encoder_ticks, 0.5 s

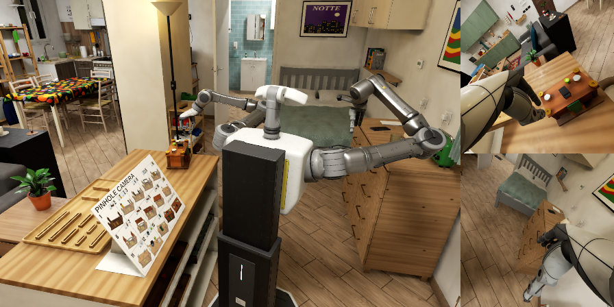R joints 76 71 -31 111 -102 102 -129, 546 -239 327, 0 0 -100, 100 0 0, 104, tips 9 -10 133, 25 112 135, 7 113 135, -11 113 131. L joints 96 10 92 120 -105 -65 7, 283 590 232, 0 0 -100, 49 -87 0, 2, tips 16 -37 134, 17 -64 135, 7 -47 80, -11 -44 71. Torso joints 697. Base. Camera -930 -368 808, 79 44 -42, 49 -87 0
2911,2856,1696,3313,886,3206,585,104,9,-10,133,25,112,135,7,113,135,-11,113,131,3138,2161,3098,3412,852,1311,2133,2,16,-37,134,17,-64,135,7,-47,80,-11,-44,71,697,0,0,2048

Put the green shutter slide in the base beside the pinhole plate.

done
